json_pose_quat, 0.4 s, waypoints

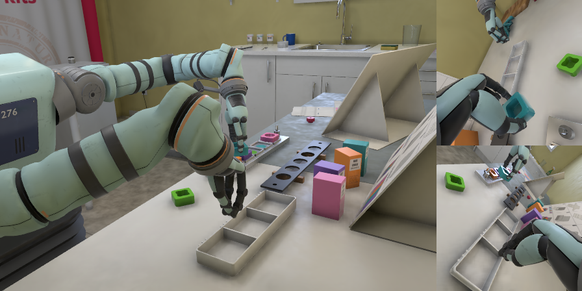R 599 114 90, 0 0 -100, 6 100 0, 0, tips 11 42 102, 18 38 104, 4 40 104. L 473 365 101, 0 -1 -100, -73 68 -1, 24, tips 13 -14 104, 13 -64 105, 5 -38 53. Base. Camera 873 -328 384, -51 79 -33, 85 53 -5
{"right": {"position": [0.599, 0.114, 0.090], "rotation": [0.002, 0.031, 1.000, 0.002], "gripper": 0.000, "thumb": [0.011, 0.042, 0.102], "index": [0.018, 0.038, 0.104], "middle": [0.004, 0.040, 0.104]}, "left": {"position": [0.473, 0.365, 0.101], "rotation": [0.000, -0.399, 0.917, -0.004], "gripper": 0.024, "thumb": [0.013, -0.014, 0.104], "index": [0.013, -0.064, 0.105], "middle": [0.005, -0.038, 0.053]}, "base": [0.000, 0.000, 0.000]}

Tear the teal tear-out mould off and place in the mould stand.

{"right": {"position": [0.598, 0.114, 0.087], "rotation": [0.001, 0.031, 1.000, 0.001], "thumb": [0.016, 0.062, 0.090], "index": [0.016, 0.024, 0.095], "middle": [0.004, 0.032, 0.100]}, "left": {"position": [0.450, 0.481, 0.096], "rotation": [0.000, -0.571, 0.821, 0.001], "gripper": 0.009, "thumb": [0.014, -0.036, 0.099], "index": [0.015, -0.043, 0.100], "middle": [0.005, -0.037, 0.053]}}
